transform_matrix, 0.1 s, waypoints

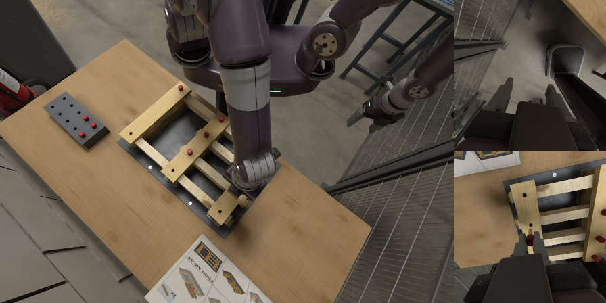R 444 -15 180, 0 0 -100, -59 -81 0, 16. L 188 405 156, 0 0 -100, -20 -98 0, 69. Base. Camera 562 -85 768, -36 4 -93, -6 100 7
right matrix: 0.809 -0.588 -0.005 0.444 -0.588 -0.809 0.004 -0.015 -0.006 0.000 -1.000 0.180; gripper: 0.016
left matrix: 0.979 -0.203 -0.002 0.188 -0.203 -0.979 -0.003 0.405 -0.002 0.003 -1.000 0.156; gripper: 0.069
base: 0.000 0.000 0.000

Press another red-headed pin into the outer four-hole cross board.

right matrix: 0.805 -0.593 0.003 0.443 -0.593 -0.806 -0.002 -0.015 0.004 -0.001 -1.000 0.156; gripper: 0.000
left matrix: 0.979 -0.203 -0.001 0.188 -0.203 -0.979 -0.002 0.404 -0.001 0.002 -1.000 0.156
